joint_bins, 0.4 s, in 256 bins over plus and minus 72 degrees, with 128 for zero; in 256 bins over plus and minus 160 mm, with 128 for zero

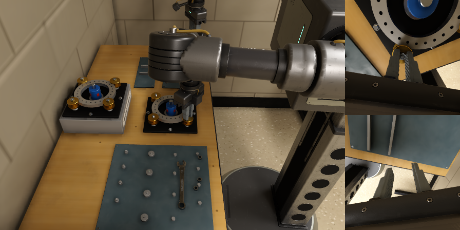R joints 116 59 -120 127 -76 6 -55, 410 -383 160, 0 1 -100, 50 -87 0, 36. L joints 92 2 -110 109 -70 -5 160, 412 27 54, 1 0 -100, -59 -81 -1, 12. Torso joints 737. Base. Camera 399 752 727, 7 -73 -68, -100 -10 0

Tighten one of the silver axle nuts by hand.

129 128 128 128 127 129 128 82 133 127 124 129 133 131 69 0 124 128 128 128
